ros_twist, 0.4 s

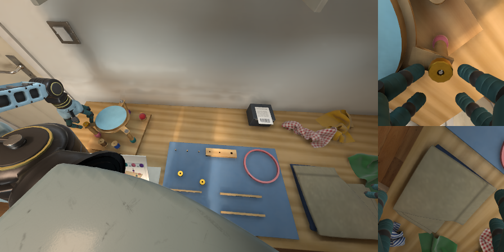R 377 -439 283, 0 0 -100, 50 87 0, 112, tips 19 -66 131, 19 66 131, -19 66 131, -19 -66 131. L 214 664 142, 2 8 -100, -93 36 1, 34, tips 19 25 131, 19 -25 131, -19 -25 131, -19 25 131. Base. Head 29 57. Camera 112 34 707, 47 26 -84, 48 -88 0

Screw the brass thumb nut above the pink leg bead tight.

right_twist: {linear: {x: 0.000, y: 0.000, z: 0.000}, angular: {x: 0.00, y: 0.00, z: 0.00}}
right_gripper: {position: 0.112}
right_thumb: {thumb_x: 0.000, thumb_y: 0.000, thumb_z: 0.000}
right_index: {index_x: 0.000, index_y: 0.000, index_z: 0.000}
right_middle: {middle_x: 0.000, middle_y: 0.000, middle_z: 0.000}
right_ring: {ring_x: 0.000, ring_y: 0.000, ring_z: 0.000}
left_twist: {linear: {x: -0.026, y: 0.000, z: 0.002}, angular: {x: 0.01, y: -0.01, z: 1.40}}
left_gripper: {position: 0.034}
left_thumb: {thumb_x: 0.000, thumb_y: 0.000, thumb_z: 0.000}
left_index: {index_x: 0.000, index_y: 0.000, index_z: 0.000}
left_middle: {middle_x: 0.000, middle_y: 0.000, middle_z: 0.000}
left_ring: {ring_x: 0.000, ring_y: 0.000, ring_z: 0.000}
cmd_vel: {linear: {x: 0.000, y: 0.000}, angular: {z: 0.000}}
head: {pan: 0.00, tilt: 0.00}
